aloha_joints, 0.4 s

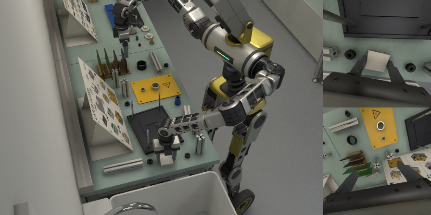R joints -4 117 6 106 -63 83 -140, 360 -420 257, 0 0 -100, 40 92 0, 110. L joints 96 15 -126 77 -75 59 -60, 498 90 18, 0 0 -100, -90 44 0, 59. Torso joints 480. Base. Camera 1186 955 1475, -42 -55 -72, -79 61 0
[1.672, 0.263, -2.192, 1.337, -1.306, 1.024, -1.052, 0.54, -0.078, 2.050, 0.097, 1.848, -1.105, 1.456, -2.437, 1.00, 0.480, 0.000, 0.000, 0.000]

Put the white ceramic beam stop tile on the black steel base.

[1.689, 0.269, -2.186, 1.350, -1.300, 1.036, -1.050, 0.41, -0.076, 2.049, 0.096, 1.849, -1.105, 1.456, -2.436, 1.00, 0.480, 0.000, 0.000, 0.000]
